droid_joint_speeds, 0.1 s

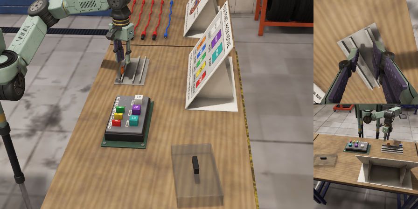R joints -80 109 70 100 67 104 96, 639 200 987, 0 0 -100, -84 54 0, 26. Torso joints 580. Base. Camera 771 -1219 1757, 0 82 -58, 100 -1 -2

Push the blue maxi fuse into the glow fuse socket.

[-0.12, 0.01, 0.11, -0.33, 0.08, 0.02, -0.23, 0.78, 0.001, 0.000, 0.000, 0.00]
